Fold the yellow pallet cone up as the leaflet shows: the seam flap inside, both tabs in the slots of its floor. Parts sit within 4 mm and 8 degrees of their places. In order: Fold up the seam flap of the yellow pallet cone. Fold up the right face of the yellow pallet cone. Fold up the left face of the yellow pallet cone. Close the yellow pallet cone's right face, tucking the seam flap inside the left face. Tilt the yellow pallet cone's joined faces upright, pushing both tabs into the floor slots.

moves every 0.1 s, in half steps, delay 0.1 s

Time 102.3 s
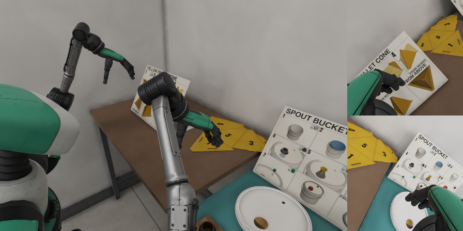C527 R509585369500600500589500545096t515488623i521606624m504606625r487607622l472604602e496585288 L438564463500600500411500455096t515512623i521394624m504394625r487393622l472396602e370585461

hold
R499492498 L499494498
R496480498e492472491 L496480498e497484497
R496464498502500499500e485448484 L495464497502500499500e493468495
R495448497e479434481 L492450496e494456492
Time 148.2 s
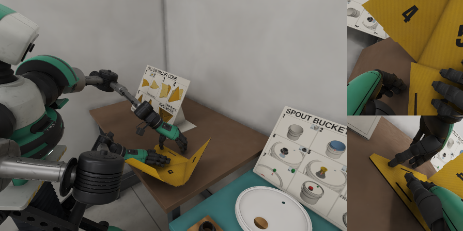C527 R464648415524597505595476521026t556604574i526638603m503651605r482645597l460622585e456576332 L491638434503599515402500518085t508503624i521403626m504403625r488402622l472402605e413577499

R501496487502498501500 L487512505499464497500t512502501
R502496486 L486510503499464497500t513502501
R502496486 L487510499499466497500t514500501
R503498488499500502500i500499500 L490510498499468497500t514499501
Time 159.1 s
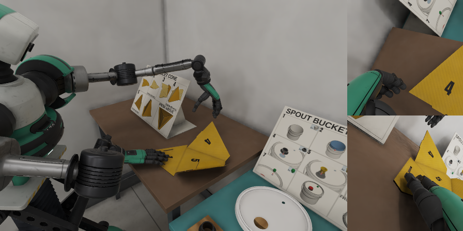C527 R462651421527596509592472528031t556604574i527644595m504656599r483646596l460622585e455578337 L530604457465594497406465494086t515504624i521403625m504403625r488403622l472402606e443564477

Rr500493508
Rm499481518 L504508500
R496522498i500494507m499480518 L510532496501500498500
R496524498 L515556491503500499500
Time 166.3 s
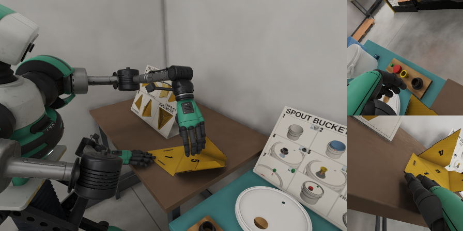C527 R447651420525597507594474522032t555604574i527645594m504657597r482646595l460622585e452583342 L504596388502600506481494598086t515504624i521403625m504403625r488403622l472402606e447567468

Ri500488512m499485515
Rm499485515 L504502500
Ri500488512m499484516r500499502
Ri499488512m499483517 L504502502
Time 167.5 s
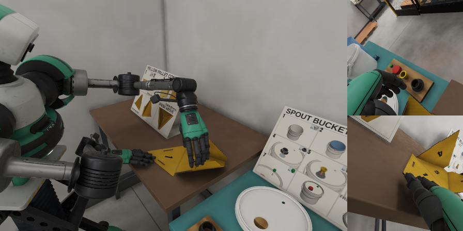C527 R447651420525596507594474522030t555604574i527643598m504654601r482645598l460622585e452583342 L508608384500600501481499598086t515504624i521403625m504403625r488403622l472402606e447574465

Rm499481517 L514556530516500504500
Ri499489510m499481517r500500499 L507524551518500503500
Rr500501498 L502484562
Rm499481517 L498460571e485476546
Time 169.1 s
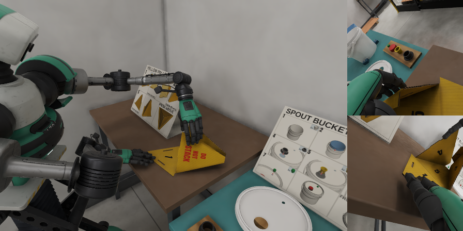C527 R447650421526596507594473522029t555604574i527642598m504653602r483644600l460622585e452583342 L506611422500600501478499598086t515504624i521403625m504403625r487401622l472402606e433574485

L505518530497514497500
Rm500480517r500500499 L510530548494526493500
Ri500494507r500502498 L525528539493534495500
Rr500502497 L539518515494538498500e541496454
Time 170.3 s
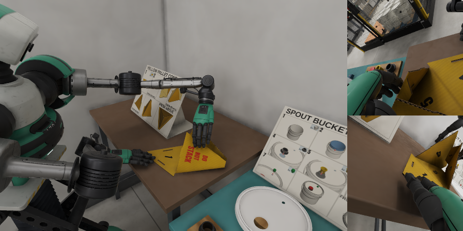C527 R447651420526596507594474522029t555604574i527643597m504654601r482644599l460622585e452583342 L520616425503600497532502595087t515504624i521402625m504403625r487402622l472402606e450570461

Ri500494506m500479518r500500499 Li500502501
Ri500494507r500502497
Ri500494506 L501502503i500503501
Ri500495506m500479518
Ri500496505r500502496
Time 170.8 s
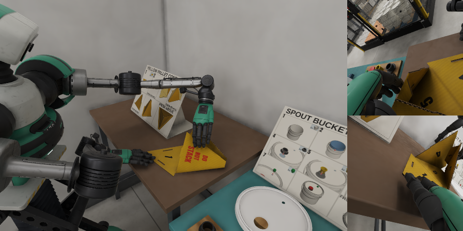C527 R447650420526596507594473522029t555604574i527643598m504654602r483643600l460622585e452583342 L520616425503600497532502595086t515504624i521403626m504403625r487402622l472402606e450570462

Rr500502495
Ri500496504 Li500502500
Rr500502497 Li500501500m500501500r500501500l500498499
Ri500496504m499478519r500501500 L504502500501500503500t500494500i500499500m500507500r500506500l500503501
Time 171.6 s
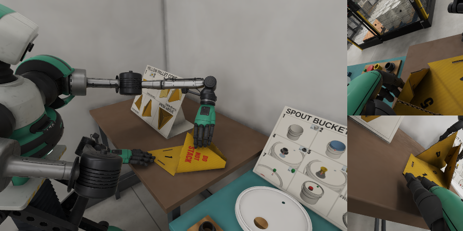C527 R447651420526596507594474522029t555604574i527643597m504654601r483645597l460622585e452583342 L521617424497600500530500595070t515492625i521401626m504413625r488416622l473409608e452567454

L505504493503500503500t500490500r500512500l500515501
Ri500496504m500477519 L502502496t500491500m500499500r500512500l500513500
L500500494t500491500r500498500l500512500
L500500496t500502500m500501500r500484500l500498501
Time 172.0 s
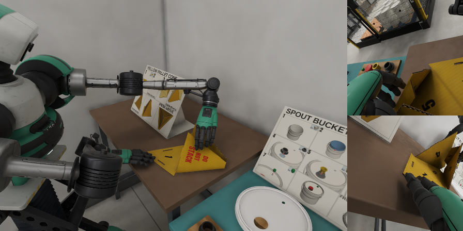C527 R447651420526596507594473522029t555604574i526643597m504654601r483645597l460622585e452583342 L521617422496600502531500595059t515479625i521401626m504408625r487424622l472427609e453566451

Ri501497503 L502502496t500497499i500505501m500504500r500484500l500483500
L502502496t500497499i500506501m500505500r500492499l500484499
L502502496r500500499
Rm500477520 L500500496t500495499i500504500r500501500
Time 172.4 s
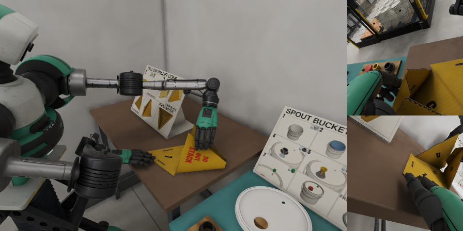C527 R447651420526596507594473522029t555604574i527643597m505654601r483645597l460622585e452583342 L521617421496600502531500595053t515477624i521406626m504412625r487413621l473414610e453567451

L499502497t500495499i500504500m500503500r500502500l500498499
L499502497t500494499i500505500l499498499
Rm499476520 L499502497t500494499i500505500m500503500l499498499
L500502496t500494499i500505500m500503500r500502500l499498499
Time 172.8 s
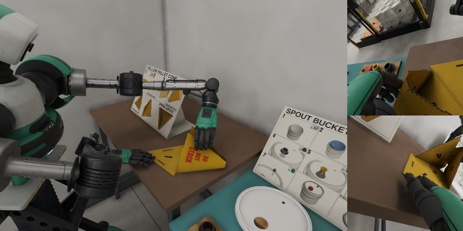C527 R447651420526596507594474522030t555604574i527643597m505654601r483645597l460622585e452583342 L521618420496600502530500595045t515472623i521409626m504415625r487414621l473415610e453567452

Lt500495499i500505500m500503500l499499499
L502502496t501495499i500505500m500503500r500502500l499499499
Rm500475520 L502502494t501493499i500505500m500503500r500502500l499499499
Lt501492498i500506500m500504499r500502500l499498498
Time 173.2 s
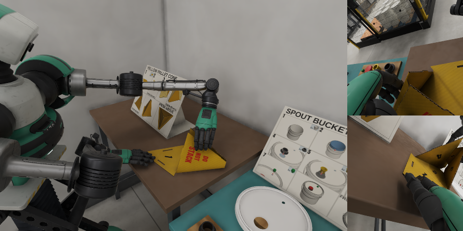C527 R447651420526596507594473522029t555604574i527643597m504654601r483645597l460622585e452583342 L521618419496600502530500595040t516470623i521412626m504418625r487416621l473418611e453568452

Lt500492498i500506500r500502500l499499498
Ri500497504 Li500507500m500504500r500502500
Lr500502500l500501499
Ri500498503 Lt500495499i500506500m500504500r500502500
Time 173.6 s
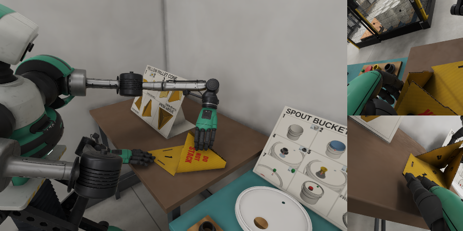C527 R447651420526596507594473522029t555604574i527643597m505654601r483645597l460622585e452583342 L521618419496600502530500595032t515465622i521415626m504421625r487419621l472418609e453568452

Rm499475520 Lt501495499i500506500r500502500l500502500
Ri500498502 Lt501494499m500503499r500502500
Ri500496504m499475521 Li500506500m500503500r500502500l500502500
Ri500497503 Lt500495499i500506499m500503500r500502500
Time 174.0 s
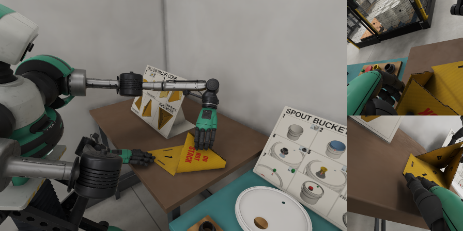C527 R447651420526596507594473522029t555604574i527643597m504654601r483645597l460622585e452583342 L521618419496600502530500595028t516463622i521417626m504423625r487421621l472420609e453568452

Ri500498502 Lt500495499i500506499m500503500r500502500l500502500
Li500506499m500504499r500502500l500502500
Lt500495499r500502500l500503500
Rm500474521 Lt500495499i500505500r500502500
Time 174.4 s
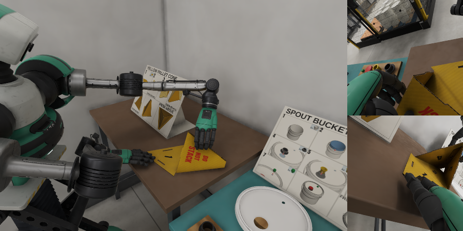C527 R447651420526596507594473523030t555604574i527643597m504654601r483645597l460622585e452583342 L521618419496600502530500595022t516461622i521420625m504426624r487423622l472422609e453568452

Lt500495499m500503500r500502500l500502500
Lt500495499i500505500r500502500l500502500
L497498501499500497500i500506499m500503500
L488494503t500494498m500504499r500502500l500502500
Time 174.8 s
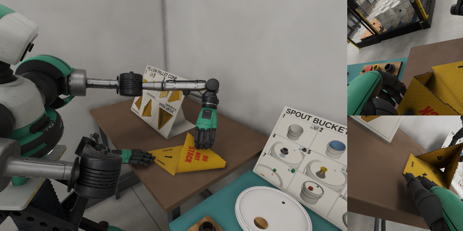C527 R447651420526596507594473522030t555604574i527643597m504654601r483645597l460622585e452583342 L520617419497600502530500595020t516460622i521422625m504427625r488426622l472425609e452568453

L475488509497502492500t500493497
Rm500473521 L464482513494502484500t500496499i500502500m500502500
L453482515492504477500t499500500i500499500m500501500l500501500e447522606
L445484518490506472500r500501500
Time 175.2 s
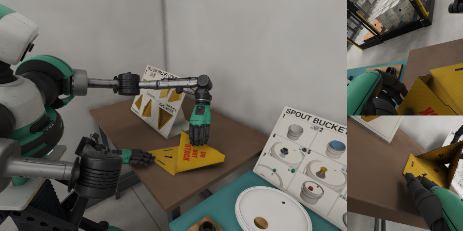C527 R447651420526596507594473522029t555604574i527643597m504654602r483645597l460622585e452583342 L514613421508600498532499595020t515461623i521423625m504428625r488427621l472426609e445572471

L439486522489508469500t500499500
L436490523490508467500t502498499
Rm500473521 L436498523490508467500i500502500
L437506521490508467500r500501500
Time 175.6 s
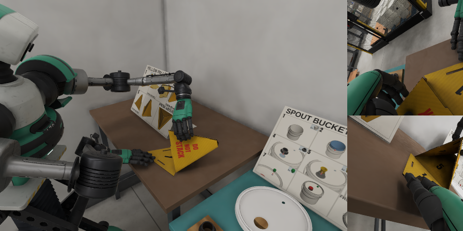C527 R447651420526596507594473522029t555604574i527643597m504653602r483645597l460622585e452583342 L502610424531595491536497593022t514462623i521422625m504427625r488428621l472427609e428575489

L439512522491506466500t502498500i500501500m500501500
L441522521491506466500
Ri500499502 L442532519491506466500t502497500
L444536520493508466500
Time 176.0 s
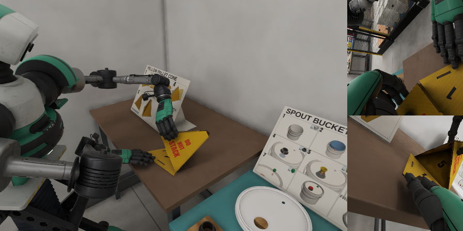C527 R447650420526596507594473522029t555604574i527643597m504653602r483645597l460622585e452583342 L490613428554583484538493592023t514463623i521423625m503427625r488429621l472427609e408573502

Ri500499501m500474521 L448540519493508466500
L452544516493506466500
Ri500498502 L462540512495504472500
Ri501499500 L482526507
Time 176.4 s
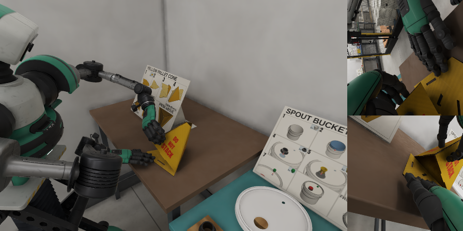C527 R447650420526596507594473522029t555604574i526643598m504653602r483645597l460622585e452583342 L481619431571567479540487591023t514463623i521423625m503427625r488429621l472427609e392564508

L499512502500502496500m501501500
Ri501500499m500475521 Lt502496499i500501500
Ri501500499
Ri501500499m500475521 L502508501t501497499
Ri501500498 L497512501499500502500
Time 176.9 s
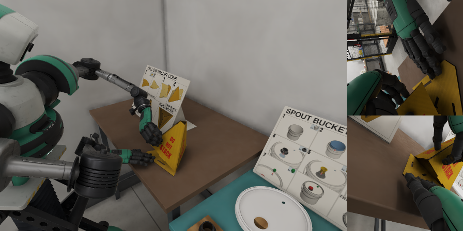C527 R447650420526596507594473522029t555604574i527643598m504654602r483645597l460622585e452583342 L480620431572566478540486591023t515463623i521423625m504427625r488429621l472427609e391563508

Ri501501497 L493520501500500504500
Ri501501496m500475520 L492526503t502495499
Ri501502495 L491530505502500505500t502496499
Ri501502495 L494530504
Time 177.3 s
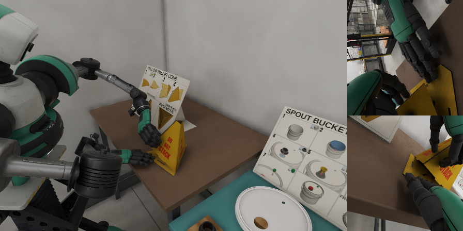C527 R447651420526596507594473522030t555604574i527644596m504654601r483645597l460622585e452583342 L478623431571567478540487591023t515463623i521424625m504427625r488429621l472427609e390563508

Ri500500499m501474521 L497530503500500504500t501496499
Ri499498503 L498532504500500504500t500496499
Ri499500502 L498534504501500507500
Ri500503498 L501534503
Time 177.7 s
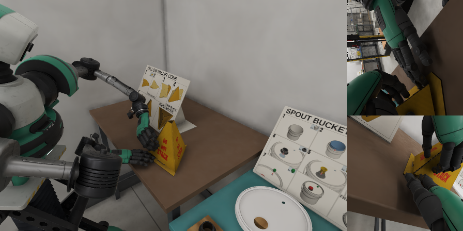C527 R447651420526596507594474522029t555604574i527642596m504654601r483645597l460622585e452583342 L475628432569569478541487590024t515464624i521424625m504426625r487428622l472427609e390564508

Ri500501500 L504530502502498505500
Ri500500501m502473521 L506522502m500503500r500501500
Ri500501500 Lr500501500
Lt503492498
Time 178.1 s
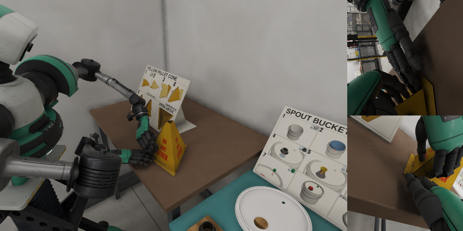C527 R447651420526596507594474522029t555604574i527643598m504654601r483645597l460622585e452583342 L475631432568570479541487590027t514466624i521424625m504425625r487427622l472427609e390565508

Rm502473521 L508514501r500501500
Ri500501498
R498516495m502473522
R495514491i500501499
Ri499502497 Lt503491498
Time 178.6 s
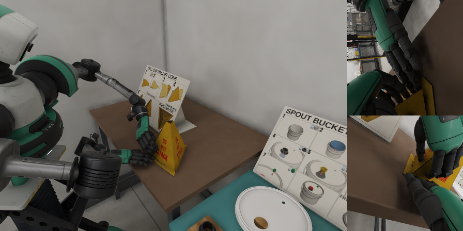C527 R447650420525596507594474523029t555604574i528643598m505653602r483645597l460622585e452583341 L474632432568571479541487590028t514467624i521424625m504424626r487427622l472427609e390565508

hold
Ri499501498 Lr500501500
Ri499501499
R497510497i499502497m500473521 L508506501
R496498494e500506485 L505506504
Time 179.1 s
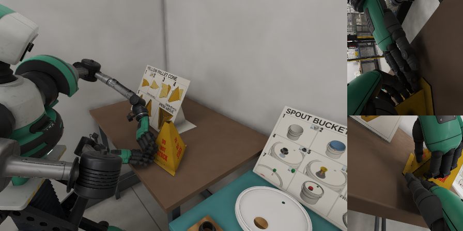C527 R447650420525597507594474523030t555604574i527644597m506653602r483645597l460622585e452583341 L474632432567571479541487590027t515466624i521424625m504424626r487426622l472427609e390565508

R491490490i500502496e502506479 L502506505
R484490482i501502498m499476518 L498504506
R479488472497498512500m498477516e509486478 L497504507
R480480461496494514500i501502497m498482512e517470464 Lt501494498
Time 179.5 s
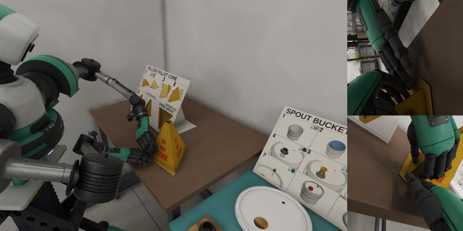C527 R445647417522597506594477523024t555604574i526644597m506642613r483645597l460622585e453582338 L474632433567571479541487590024t516463624i521424625m504424626r487426622l472427609e390563508

R481470448495490517500m497485510 L501502503i500501500m500504499l500501500
R486462442496488520500i500499500m497491506 Lt499504500i500499500m500502499r500501500
R487454438496486520500m498497502 Lt498503501
R486452440495486517500m499509494 Lt499510501
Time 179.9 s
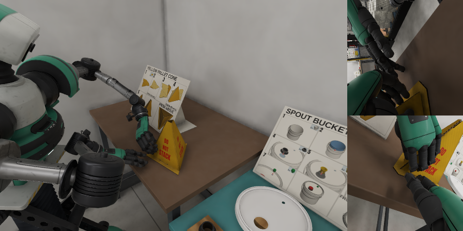C527 R441640407512599505594487531017t555604574i527644596m504628623r483645597l460622585e457574325 L474633433567571480541488590020t517461622i521424625m504428625r487427622l472427609e390563508

R485460453495488513500i500500501m501518487 Lt499513502i500507501m500504501r500504500l500502500
R493478475m501517487 Li500509500
R503506508501502498500m501511490 Li500508500
Rm500508492 Lm500501500
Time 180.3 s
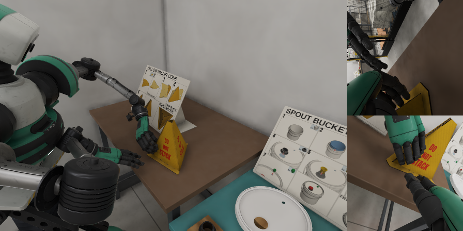C527 R439634399505600503593494537026t556604574i527644597m504646610r483645597l460622585e458569318 L474632433567571480541487591027t515473624i521430625m504432626r487431622l472429609e390563508

Rm500506493
hold
Rm500502498
R500504504
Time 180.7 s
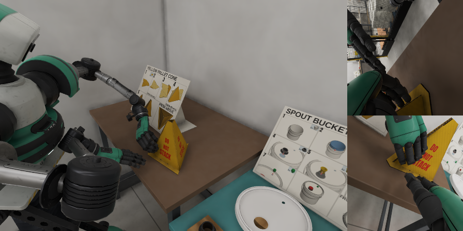C527 R439635401507600504593492536029t555604574i527644597m504653602r483645597l460622585e458570320 L474633434567571480541487591027t515474625i521432625m504432626r487432622l472429609e390563508

R503516523502506494500 L498498499
R506530542502510490500
R509536550503512488500 L498500499
R507528540502510490500 L497500497
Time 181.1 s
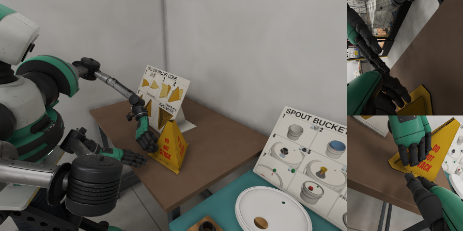C527 R440639407511599504594488531029t555604574i527644597m504653602r483645597l460622585e457575329 L474632433567571480541487591027t515474625i521432625m504432626r487432622l472429609e389563508

R497498501501500498500 L497500497500502500500
R488470462497490507500
R487454444496486514500 L501498498500500500500
R491466459497490512500e504476445
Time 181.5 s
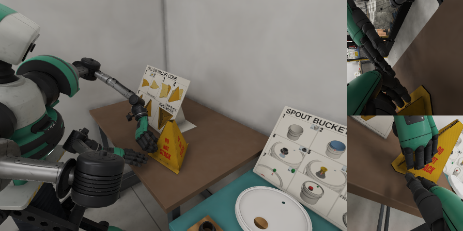C527 R440638405511599504594489533029t555604574i527644597m504653602r483645597l460622585e458571324 L473632433567571479541487590027t515474625i521432625m504432626r487432622l472429609e390563508

R496484483
R499496497
hold
R500500500
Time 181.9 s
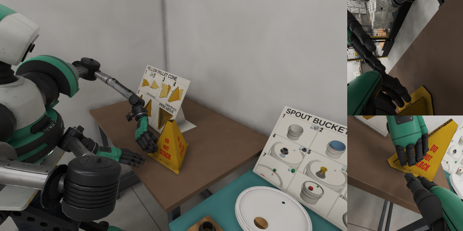C527 R439634401507600503593493536029t555604574i527644597m504653602r483645597l460622585e458570320 L473632433567571479541488590027t515474625i521432625m504432626r487432622l472429609e389563508

hold
hold
R498500499 L498498499
L496498498
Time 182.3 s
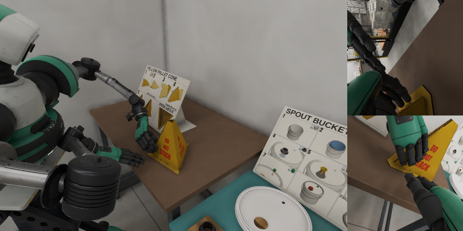C527 R439634401507600503593493536029t555604574i527644597m504653602r483645597l460622585e458570320 L473632433567571479541487590027t515474625i521432625m504432626r487432622l472429609e389563508

hold
hold
hold
L497494501t500505500i500495500m500495500r500495500l500495500
L492486503t500511500i500489500m500489500r500489500l500491500
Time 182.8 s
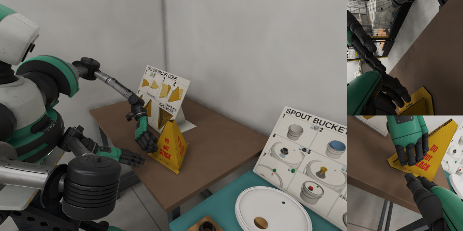C527 R439635401507600503593493536029t555604574i527644597m504653602r483645597l460622585e458570320 L473632433567571479541488590027t515474625i521432625m504432626r487431622l472429609e389563508

L486474507499502502500t500516500i500484500m500484500r500484500l501488500
L479464508500502506500
L472452514502502512500i500494500
L465444520504500517500l500497500
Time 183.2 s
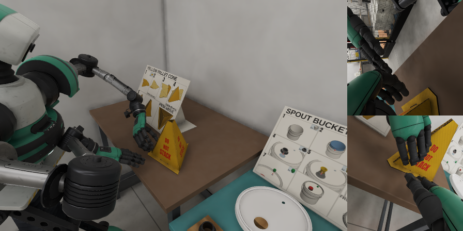C527 R439635401506600503593493536029t555604574i527644597m504653602r483645597l460622585e458570320 L469626434565573479542489590058t515489625i521416625m504416626r487416622l473417609e386555509

L458434523509498519500l499497500
L456434523513494521500
L470456514509496515500l500499500
L488484503503498508500
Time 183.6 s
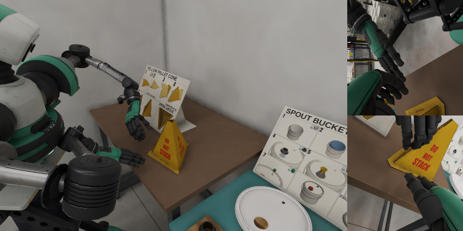C527 R439635401506600503593493536029t555604574i527644597m504653602r483645597l460622585e458570320 L461613439555582485541488590060t515491625i521416625m504415626r487415622l472414609e379544508

R500500500 L500498500
hold
hold
hold
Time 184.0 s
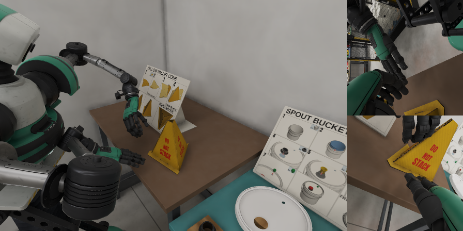C527 R439635401506600503593493536029t555604574i527644597m504653602r483645597l460622585e458570320 L460613439554583486541489590060t515491625i521416625m504415626r487415622l473413609e379544508

hold
hold
hold
hold
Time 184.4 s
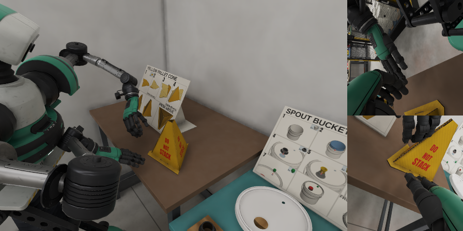C527 R438635401507600503593493536029t555604574i527644597m504653602r483645597l460622585e458570320 L460613439554583486541489590060t515491625i521416625m504415626r487415622l473413609e379544508

hold
hold
hold
hold
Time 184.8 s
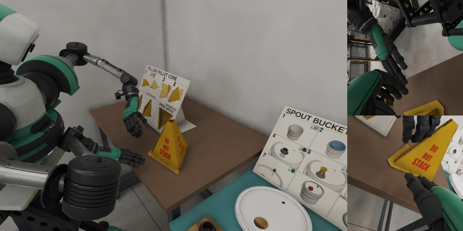C527 R438635401507600503593493536029t555604574i527644597m504653602r483645597l460622585e458570320 L460613439554583486541489590060t515491625i521416625m504415626r487415622l473413609e379544508

hold
hold
hold
hold
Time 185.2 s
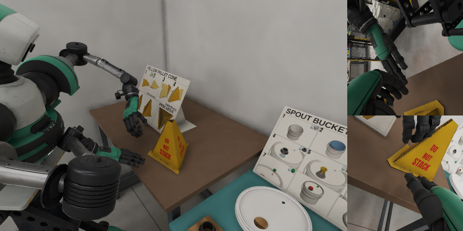C527 R438635401507600503593493536029t555604574i527644597m504653602r483645597l460622585e458570320 L460613439554583486541489590060t515491625i521416625m504415626r487415622l473413609e380544508

done
